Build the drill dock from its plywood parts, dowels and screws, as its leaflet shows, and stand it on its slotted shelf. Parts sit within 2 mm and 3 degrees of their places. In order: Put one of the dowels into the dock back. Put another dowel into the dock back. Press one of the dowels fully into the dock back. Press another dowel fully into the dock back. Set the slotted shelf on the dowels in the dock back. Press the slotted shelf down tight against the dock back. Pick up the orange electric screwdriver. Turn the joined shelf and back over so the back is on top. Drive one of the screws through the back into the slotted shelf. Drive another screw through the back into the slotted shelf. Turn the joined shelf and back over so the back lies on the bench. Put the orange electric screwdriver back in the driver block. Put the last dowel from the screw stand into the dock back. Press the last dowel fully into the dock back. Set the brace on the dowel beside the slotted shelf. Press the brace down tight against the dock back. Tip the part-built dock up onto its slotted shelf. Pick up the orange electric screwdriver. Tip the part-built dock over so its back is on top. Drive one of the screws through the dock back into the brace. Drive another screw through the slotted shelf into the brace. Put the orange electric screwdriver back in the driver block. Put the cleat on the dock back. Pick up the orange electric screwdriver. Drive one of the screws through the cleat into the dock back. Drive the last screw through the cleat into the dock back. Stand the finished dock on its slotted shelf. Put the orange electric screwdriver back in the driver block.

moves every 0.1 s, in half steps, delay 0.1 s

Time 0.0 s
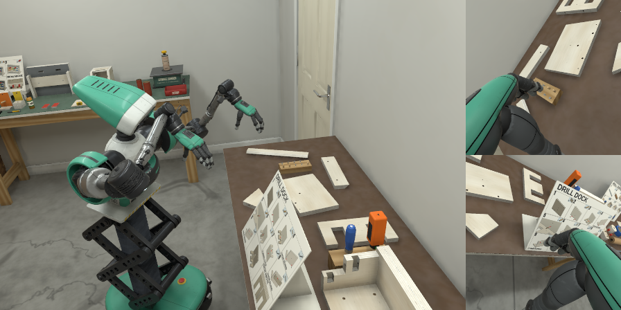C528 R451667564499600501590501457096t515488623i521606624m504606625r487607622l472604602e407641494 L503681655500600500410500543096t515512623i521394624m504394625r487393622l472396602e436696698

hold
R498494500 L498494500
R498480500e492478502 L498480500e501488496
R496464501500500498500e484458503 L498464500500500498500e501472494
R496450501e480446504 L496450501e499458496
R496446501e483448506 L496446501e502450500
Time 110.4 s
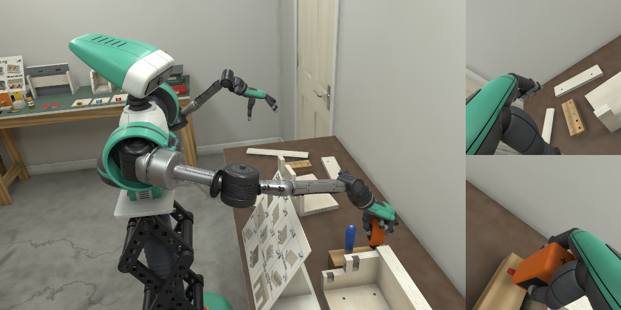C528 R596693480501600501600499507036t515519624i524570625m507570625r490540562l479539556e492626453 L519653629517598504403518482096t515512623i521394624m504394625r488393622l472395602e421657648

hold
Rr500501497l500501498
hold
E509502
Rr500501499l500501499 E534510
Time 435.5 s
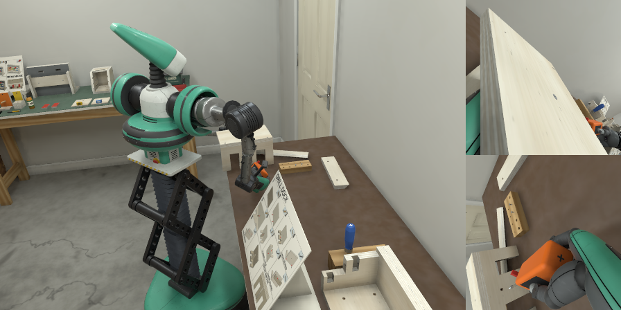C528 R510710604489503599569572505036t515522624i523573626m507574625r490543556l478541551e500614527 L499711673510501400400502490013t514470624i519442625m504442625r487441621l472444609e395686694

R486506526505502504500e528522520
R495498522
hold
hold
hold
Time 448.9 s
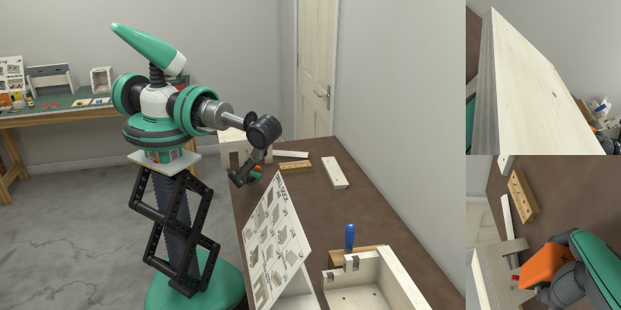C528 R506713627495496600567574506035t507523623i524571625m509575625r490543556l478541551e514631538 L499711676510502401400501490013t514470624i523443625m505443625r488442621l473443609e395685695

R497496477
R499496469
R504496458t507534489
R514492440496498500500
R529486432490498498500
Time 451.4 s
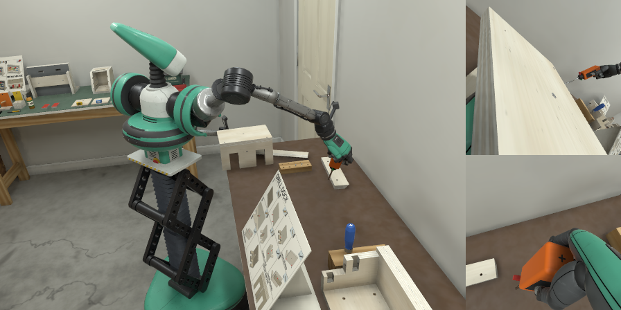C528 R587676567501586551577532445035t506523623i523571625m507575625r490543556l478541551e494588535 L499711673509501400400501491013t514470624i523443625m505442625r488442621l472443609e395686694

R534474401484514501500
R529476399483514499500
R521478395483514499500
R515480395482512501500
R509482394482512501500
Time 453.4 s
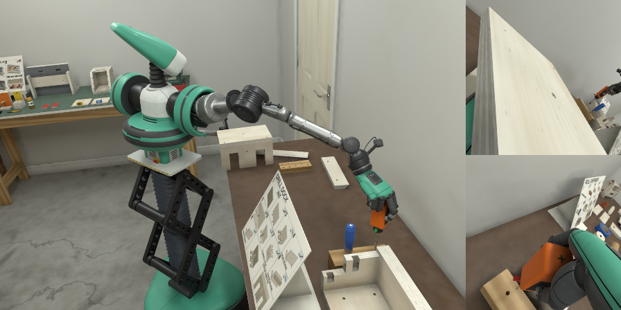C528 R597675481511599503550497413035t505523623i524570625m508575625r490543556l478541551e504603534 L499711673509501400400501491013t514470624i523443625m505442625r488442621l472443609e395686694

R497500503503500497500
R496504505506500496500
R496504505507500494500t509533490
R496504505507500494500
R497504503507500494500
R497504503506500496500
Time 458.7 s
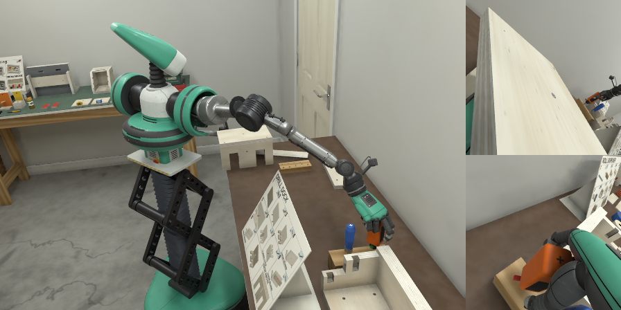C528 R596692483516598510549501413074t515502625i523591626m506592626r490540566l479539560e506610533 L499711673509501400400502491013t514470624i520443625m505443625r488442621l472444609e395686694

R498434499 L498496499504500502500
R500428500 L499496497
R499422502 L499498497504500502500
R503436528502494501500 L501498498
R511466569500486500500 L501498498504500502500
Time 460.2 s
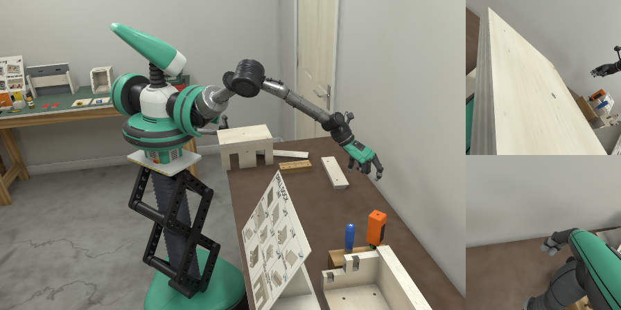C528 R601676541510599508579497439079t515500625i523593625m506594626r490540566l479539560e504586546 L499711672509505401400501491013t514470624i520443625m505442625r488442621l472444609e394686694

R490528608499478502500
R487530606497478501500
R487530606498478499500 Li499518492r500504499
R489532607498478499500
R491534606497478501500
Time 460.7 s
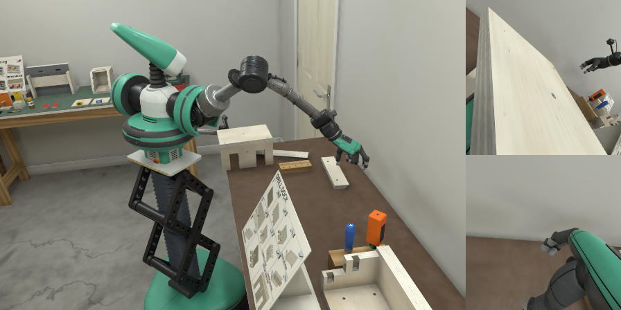C528 R598684570508599507590496456079t515500625i523593625m506594626r490540566l479539560e508585553 L499711672509505401400501491013t514470624i519443625m505442625r487442622l472444609e394686694

R494538605497480501500 Lt503462482i502520491
R497540604499480502500e537538519
R501540604497478501500e539542525
R504542603497478501500e541552525
R508544603497478501500e540552533 Li500519492
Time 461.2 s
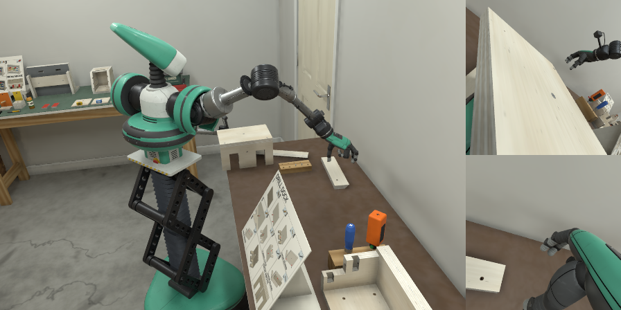C528 R597695599505600505597496475079t515500625i523593625m506594626r490540566l479539560e518594558 L499711672509505401400501491013t513470624i520443625m505442625r487442622l472444609e394686694

R512544600497478501500e539544551
R512542600498478499500e536534571
R511544597498480499500
R510550590498480499500
R509558572498484499500
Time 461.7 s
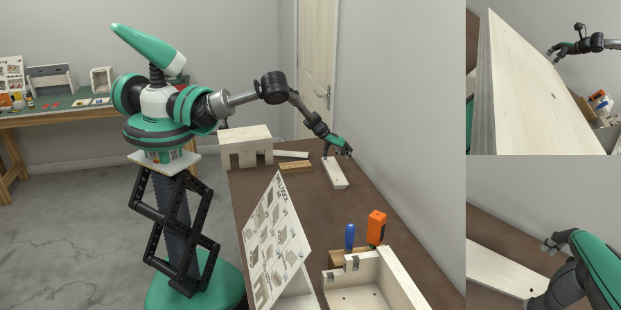C528 R599708626504600503600497494079t515500625i523593625m506594626r490540566l479539560e528605574 L499711672509505401400502491013t513470624i519443625m505442625r487442622l472444609e394686694

R504566548500490500500
R502562525500494500500
R501548507e504526539
R502530501e499510530
Re500504515
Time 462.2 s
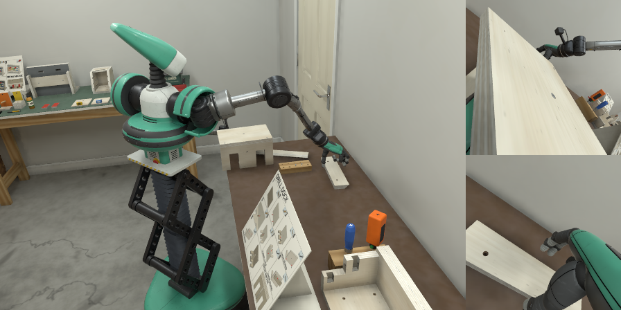C528 R599723635503600502600497501079t515500625i523593625m506594626r490540566l479539560e531615591 L499711672509505401400502491013t513470624i519443625m505442625r487442622l472444609e394686694

R501500498
Lt502462482i501520491l500503499
hold
hold
hold
Re499496508
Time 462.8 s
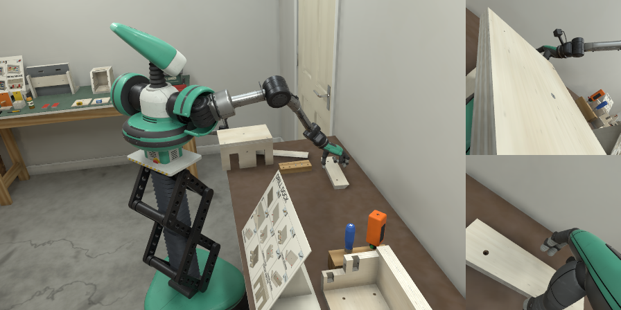C528 R600724635503600502600497501079t515500625i523593625m506594626r490540566l479539560e531615592 L499711672509505401400502491013t513470624i517443625m505443625r487442622l471444609e394686694

R503500499
hold
hold
hold
R498504499e491486549
Re489484559
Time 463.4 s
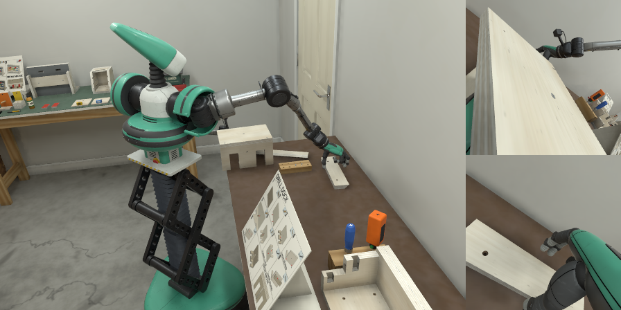C528 R600724635503600502600497501079t515500625i523593625m506594626r490540566l479539560e531615594 L499711672509505401400502491013t513470624i517443625m505443625r487442622l471444609e394686694

R501498503
hold
hold
Li502521490m500510495r500504498
R498496499
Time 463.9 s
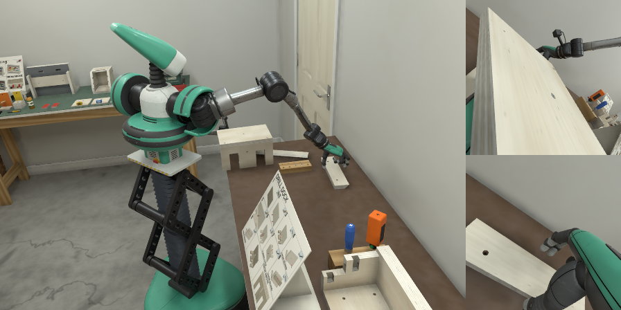C528 R600725635503600502600497501079t515500625i523593625m506594626r490540566l479539560e529613601 L499711672509505401400502491013t513470624i517443625m505443625r487442622l471444609e394686694

R495480496e501486478 Li501519491
R491464487e500472452 Li497515494l501503499
R476458465e502470419 Li495511495
R460462442498498499500e495464405
R450466431 Li497516493r501504499l502503499
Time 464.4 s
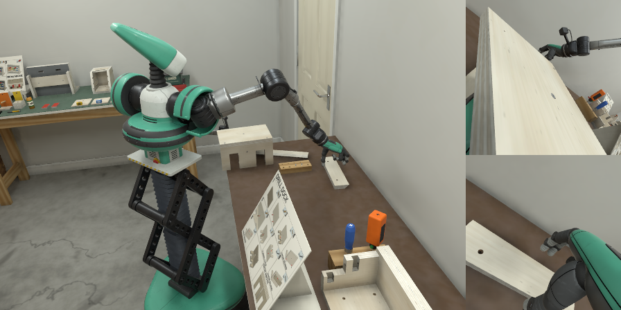C528 R598718631504600502600496501079t515500625i523593625m506594626r490540566l479539560e529608591 L499711672509505401400501491013t513470624i523442625m504442625r486442621l471444609e394686694

R448468430
R451470434
R455474440497500501500
R464480453
R476486467
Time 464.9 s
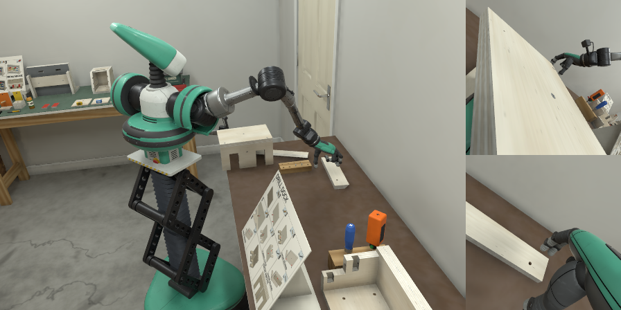C528 R585709613505600501600495502079t515500625i523593625m506594626r490540566l479539560e524599568 L499711672509505401400502491013t513470624i523442625m504442625r487442622l472444609e394686694

R489494482
R497498492
hold
hold
hold
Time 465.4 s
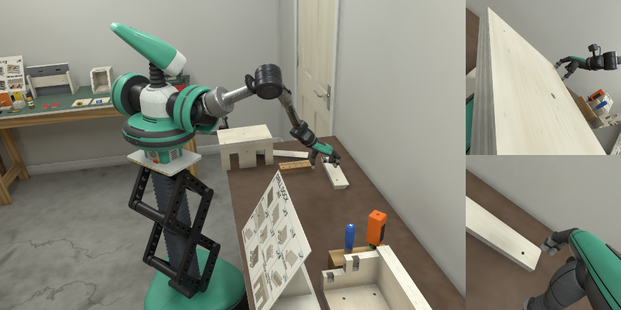C528 R582708609505600500600495502079t515500625i523593625m506594626r490540566l479539560e521596565 L499711672509505401400501491013t513470624i523442625m504442625r487442622l472444609e394686694

R503496497501500498500
R514492493502502496500e499506488 Lt504462483r501505498
R526488487501504494500e497516472
R537484482502506490500e495528458
R546484477503508488500e494540447
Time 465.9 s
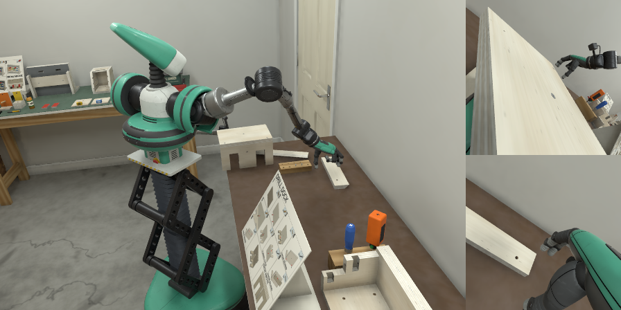C528 R586706607508600501600492500079t515500625i523593625m506594626r490540566l479539560e521597562 L499711672509505401400502491013t513470624i523442625m504442625r487442622l472444609e394686694

R550486472503508488500e493556442
R550492472502510490500e492568441
R545504479501510492500e494582451
R540514490501510494500e495592463
R532524506501508498500e497604477
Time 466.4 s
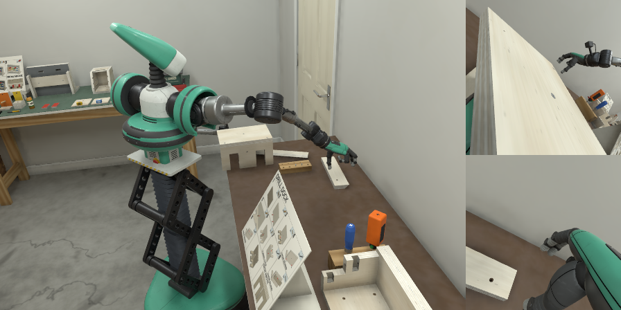C528 R600704600516599502598484491079t515500625i523593625m506594626r490540566l479539560e519613548 L499711672509505401400502491013t513470624i523442625m504442625r487442622l472444609e394686694

R522530528501504503500
R513534550500500504500e504604515
R506534564499496506500e510594535 L500500500
R502526582499492506500e510582546
R497520589497490507500e510570555
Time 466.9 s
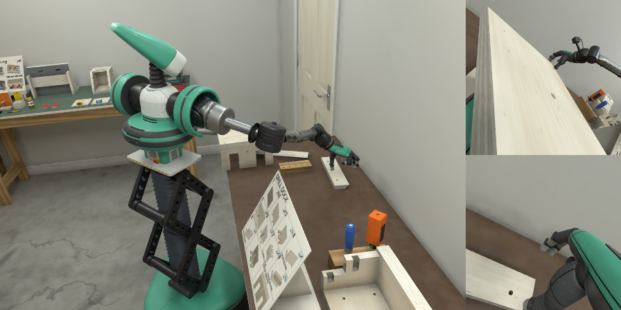C528 R604712609512599502599488490079t515500625i523593625m506594626r490540566l479539560e520641548 L499711672509505401400502491013t513470624i523442625m504442625r487442622l472444609e394686694

R491512588497490507500
R489502581499490506500
R490500566500490504500
R492498547499492502500
R496498524
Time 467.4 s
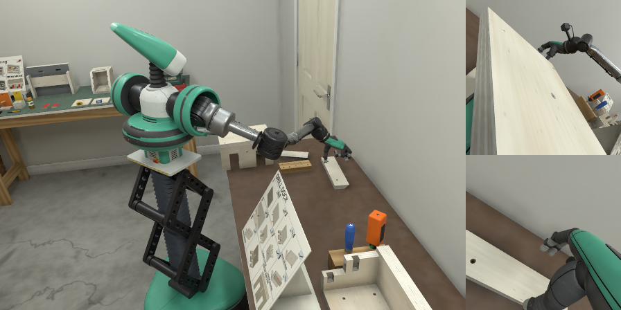C528 R601715632505600501600495500079t515500625i523593625m506594626r490540566l479539560e523655563 L499711672509505401400502491013t513470624i523442625m504442625r487442622l472444609e394686694

R499498508
hold
hold
R499516497
R500532496
R497542497502498501500 Lt505462483r501506498l502503499
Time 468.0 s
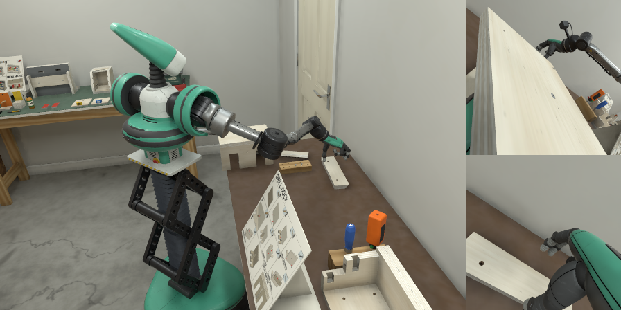C528 R601716634505600501600495501079t515500625i523593625m506594626r490540566l479539560e523656565 L499711672509505401400502491013t513470624i523442625m504442625r487442622l472444609e394686694

R497542497
R500536496
R500530500500500500500
R498528499
R498524499
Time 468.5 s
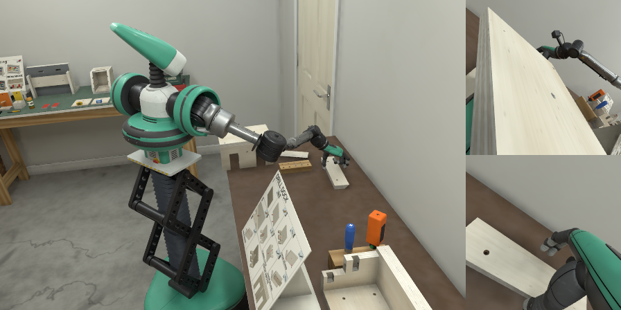C528 R601726634504600502600496502079t515500625i523593625m506594626r490540566l479539560e522660567 L499711672509505401400502491013t513470624i523442625m504442625r487442622l472444609e394686694

R500522500
R499518502
R500510500
hold
hold
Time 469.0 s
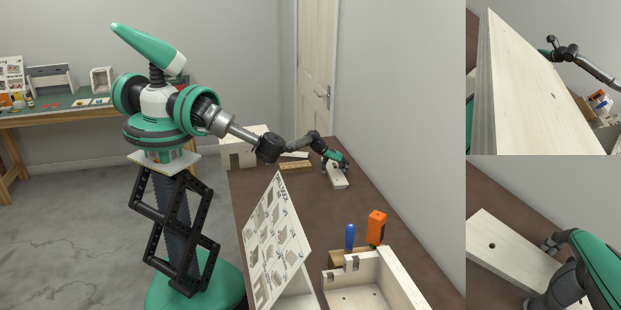C528 R601732634504600502600496502079t515500625i523593625m506594626r490540566l479539560e521662568 L499711672509505401400502491013t513470624i523442625m504442625r487443622l472444609e394686694

R501502498t500502500i500498500m500498500
R502502496500502500500t500504500i500495500m500495500
hold
R501502498t500505500i500495500m500495500
Rt500505500i500495500m500495500
Rt500505500i500495500m500495500
Rt500506500i501495500m500495500
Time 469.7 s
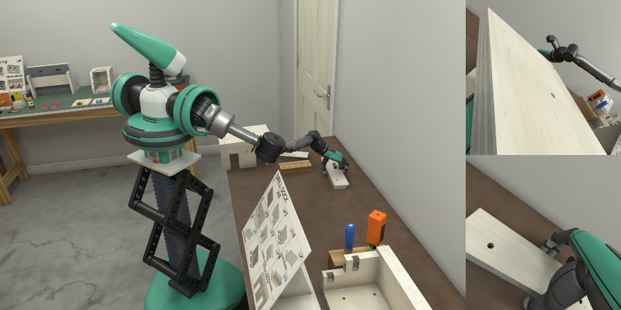C528 R601732633504600502600496501070t515502624i523586625m506587626r490540566l479539560e521662569 L499711672509505401400502491013t513470624i523442625m504442625r487442622l472444609e394686694

Rt500506500i501495500m500495500
Rt500506500i501500500m500495500
Rt500506500i500501500m500495500
Rt500506500m500494500
R500496500t500506500m500494499
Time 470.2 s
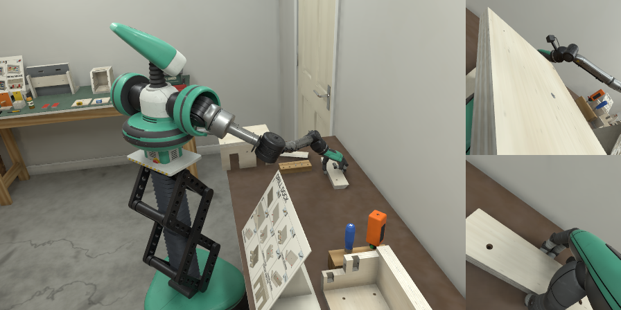C528 R601732633504600502600496501059t515506624i524583625m506579626r490540566l479539560e521662569 L499711672509505401400502491013t513470624i523442625m504442625r487442622l472444609e394686694

R500484500t500503500i500499500m500499499
R501466498t500507500i499497500m500498499r500500498l500500499
R501452498t501511500i499495500m500496499r500500497l500500497
R500450500m500495499 Lt506462483r501507497
R500458500t500509499i500494499m500493499r500500497l501500497
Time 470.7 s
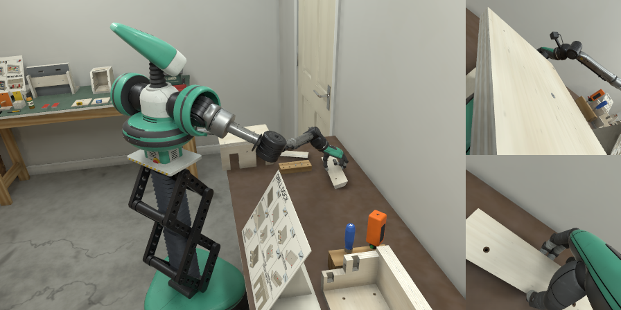C528 R601726633505600502600495501049t515514624i523580625m506576625r490540565l479539558e522659566 L499711672509505401400502491013t513470624i523442625m504442625r487443622l472444609e394686694

R500472500t500507499i500493499m500493499r500500497l501501498
Rt500506499i500494499m500494499r500500497l501501498
R500498500t500505500i500495500m500495500r500500497l500500498
Rt499500501i501498501m500498501r500500505l500499504
Rt499501501i501498501m500498501
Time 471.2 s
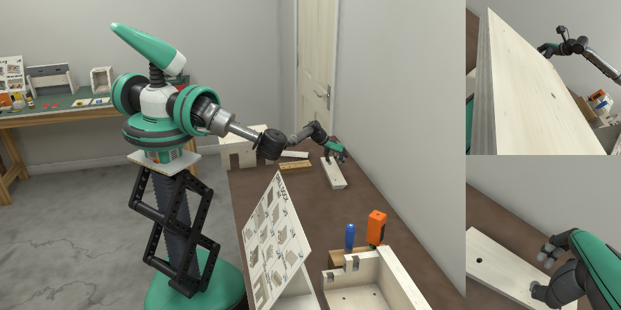C528 R601719633505600502600495501029t516525623i523571624m506566624r491540560l479540555e522657565 L499711672509505401400502491013t514470624i523442625m504442625r487443621l472444609e394686694

Rt500502501i500497501m500497501
Rt500504500i500495500m500496500
Rt500504500i500494500m500496500l500500501
Rt500505500i500494500m500495500
Ri500494500
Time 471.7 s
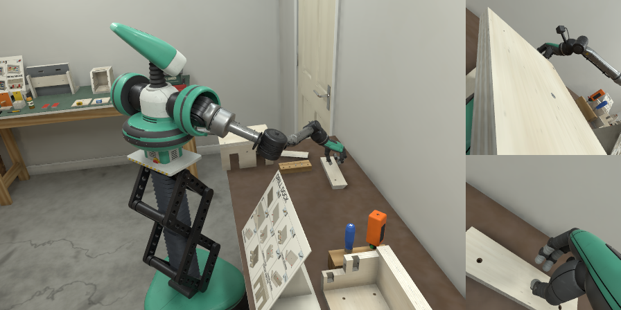C528 R601719633504600502600496501020t515528624i524565626m506561625r491540566l479539559e522657565 L499711672509505401400502491013t514470624i523442625m504442625r487443621l472444609e394686694

Rt500504500i500494500m500496500
Rt500504500i500494500m500495500
Rt500504500i500494500
Rt500498500i500504500m500506500
R496506500t500491500i500512499m500513500
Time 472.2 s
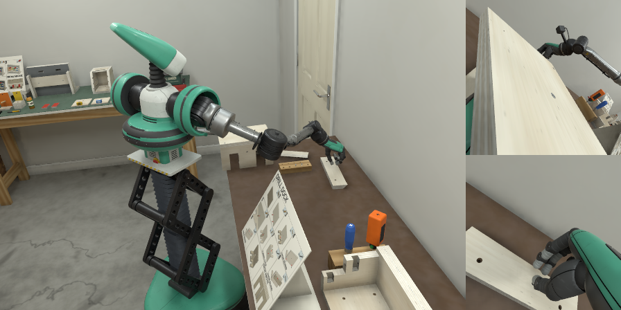C528 R601720633504600502600496501006t515535624i524556626m506554625r491540566l479539560e522657565 L499711672509505401400502491013t514470624i523442625m504442625r487443621l472444609e394686694

R493512501500502500500t500486500i500517499m500518500
R492516503t500483500i500518500m500518500
R493520501t500482500i500518500m500518500
R496524500t500482500i500517500m500517500
R497526501t500484500i500515500m500515500
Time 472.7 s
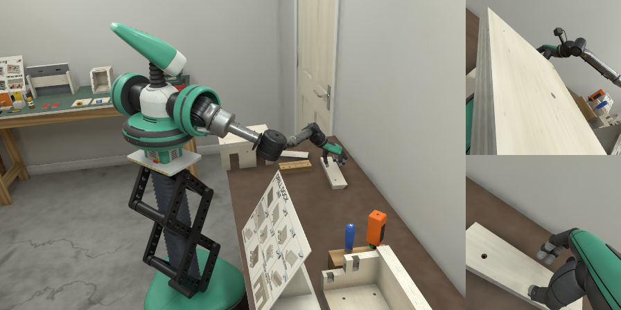C528 R599723634504600502600496500048t515516625i524579625m506579625r491540566l479539560e522658566 L499711672509505401400502491013t514470624i523442625m504442625r487443621l472444609e394686694

R499526502
R500526500
R500522500
R498520499
R498512499
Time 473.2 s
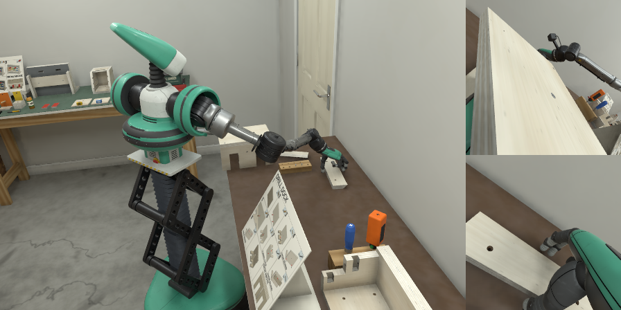C528 R599730634504600502600496500079t515500625i524593625m506594625r491540566l479539560e521661568 L499711672509505401400502491013t514470624i523442625m504442625r487443621l472444609e394686694

hold
hold
R501502498498500499500t500505500i500495500m500495500
R502504496
Ri500495500m500495500
Rt500506500i500495500m500495500
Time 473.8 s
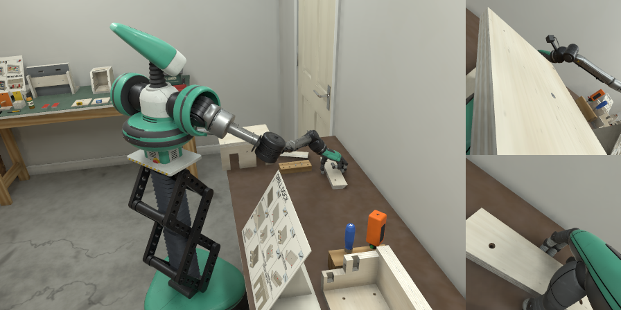C528 R599732634504600501600496500075t515500624i524590625m506590625r491540566l479539560e521662568 L499711672509505401400502491013t514470624i523442625m504442625r487443621l472444609e394686694

Rt499506500i500495500m500495500
R501504498t499507500i500495500m500495500
Rt500507500i500495500m500495500
Rt500507501i500495500m500495500
Rt500508501i500501500m500495500
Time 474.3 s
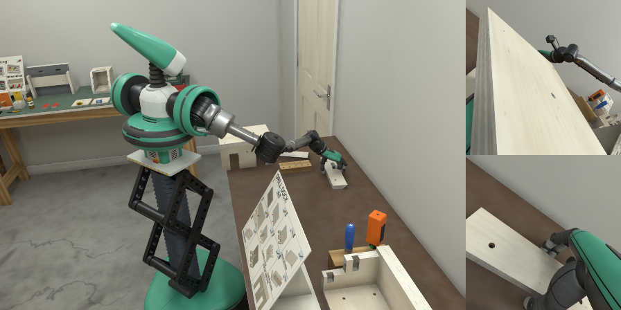C528 R599732634504600501600496500065t515502624i524583625m506582625r491540566l479539560e521662568 L499711672509505401400502491013t514470624i523442625m504442625r487443621l472444609e394686694

Ri500502500m500495500
Rt500506500m500495500
Rm501500500
Rt500506500m500501500
Rt500507500
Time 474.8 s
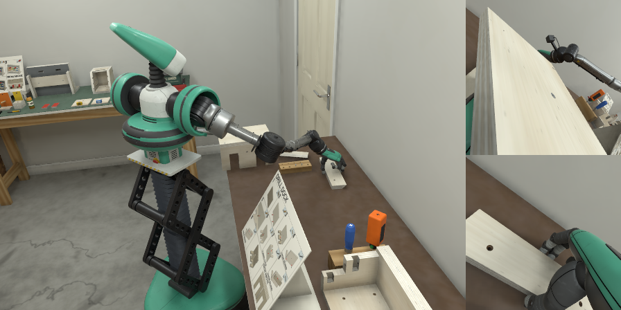C528 R599732634504600501600496500060t515504624i524583625m506577626r491540566l479539560e521662568 L499711672509505401400502491013t514470624i523442625m504442625r487443621l472444609e394686694

Rm500501500
Rt500505500i499498500m500498499
Rt501510500i499496500m500495499r499500498l500500498 Li497516494r501508496l500502499
Rt501512500i499495500m500494499r500500497
R502502496r500500497l501500497
R502498496t501514500i500496500m500495500r500500497
Rt500512499i500495499m500495499r500500497l501501497
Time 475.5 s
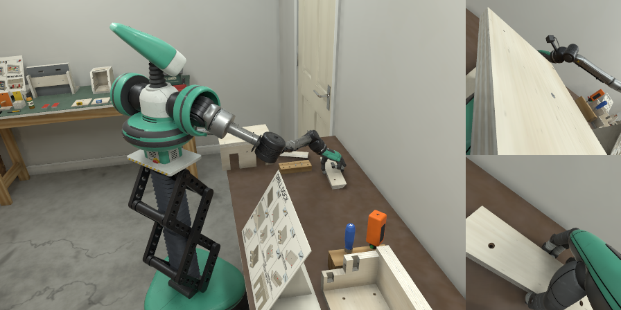C528 R599732634504600501600496500052t515509624i523579625m506574625r490540563l479539557e521661568 L499711672509505401400502491013t514470624i521442625m504442625r487443621l471444609e394686694

Rt500511499i500494499m500494498r500500497
Rm500494498r500500497l500500498
Rm500494499r500500497l500500498
Rt500511499i500495500m500495500l500500498
hold
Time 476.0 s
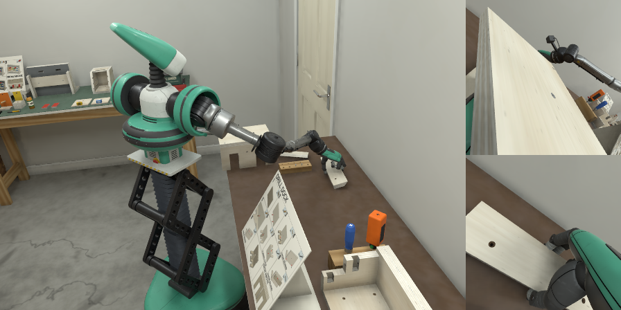C528 R599732633504600501600496500045t515513624i523575625m506571625r491540559l479540553e521661568 L499711672509505401400502491013t514470624i521442625m504442625r487443621l472444609e394686694

Rt500511499i500496500m500495499r499501498l500501498
Rt500510499i500495500m500495499
Rt500505500r500501499
R500496500t500501500i500499500m500501500r500500501l500499501
Rt500498500i500502500m500503501
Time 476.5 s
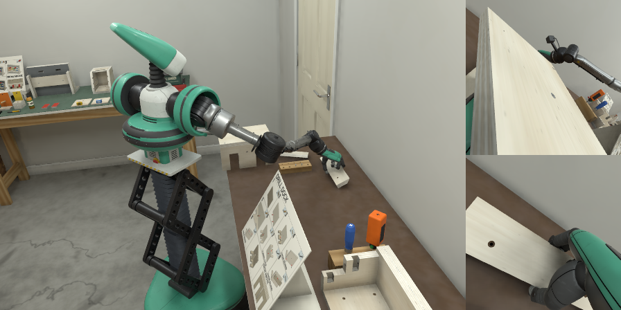C528 R599732633504600501600496500034t515519624i524571625m506565624r490541557l479541551e521661568 L499711672509505401400502491013t514470624i521442625m504442625r487443621l472444609e394686694

R500494500t500497500i500504500m500504501r500499501
R500494500t500497500i500504500m500504500
Rt500497500i500504500m500503500
Rt500494500i500506500m500508500r500500501l501500501
Rt500489500i500511500m500519500r500500503l500500503
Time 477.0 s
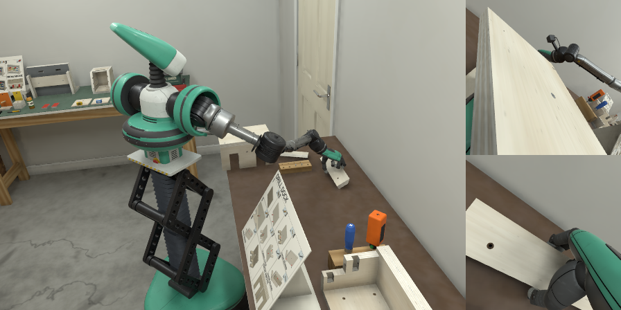C528 R599731633505600501600495500045t514514624i524576625m506571625r490540558l478540552e521661568 L499711672509505401400502491013t514470624i520442625m504442625r487443621l472444609e394686694

Rt501485500i500515500m500526498r500499504
Ri500513500m500520499r500501505 Lt505462482i500517493r501507497
Rt500495500i500509500m500506500r500501504l500500502
Ri500505500m500498501r500501503
Ri500501500r500500502 Li497515494
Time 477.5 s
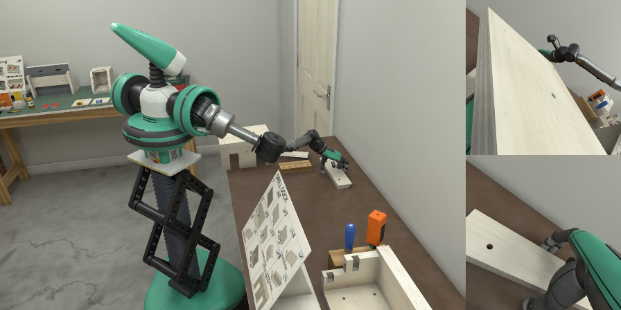C528 R599731633505600501600495500082t515499624i524595625m507597625r490540564l478540556e521661568 L499711672509505401400502491013t514470624i523443626m504442625r487443621l472444609e394686694

Ri500498500l501500502
hold
Rm500499500
Rl500500501
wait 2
R502498501501498498500l500500501
R504498502501494498500
R504498500500492500500
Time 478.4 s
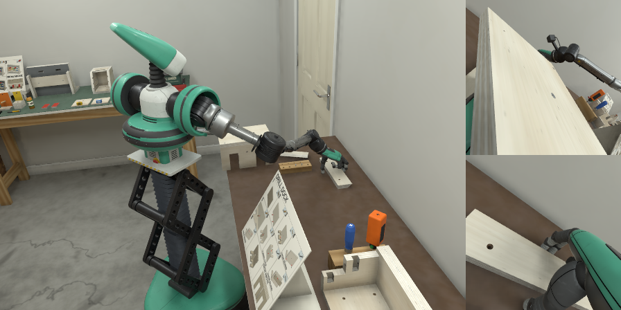C528 R599731634505600501600495500080t515500624i524594625m507594625r490540566l479539559e521661568 L499711672509505401400502491013t514470624i521442626m504442625r487443621l472444609e394686694

R504498500500494500500
R504498500500494500500
R506498501500494500500
R506498501501494498500
R504498502503494499500
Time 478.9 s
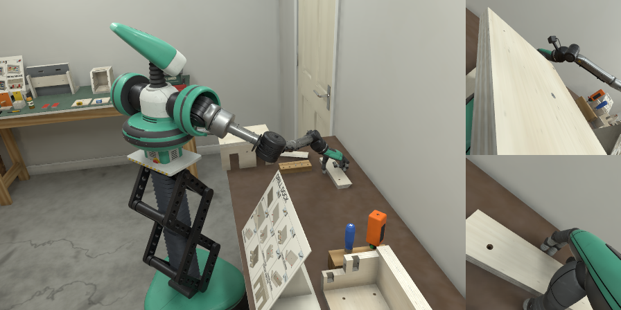C528 R601730634505600501600495507079t515500624i524594625m507594625r490540566l478539560e521660567 L499711672509505401400502491013t514470624i521442626m504442625r487443621l472444609e394686694

hold
hold
Rt500501500i500498500m500499500
Rt500506500i500494500m500495500 Lt504462482i499516493
Ri500494500m500495500
Rt500506500i500494500m500495500
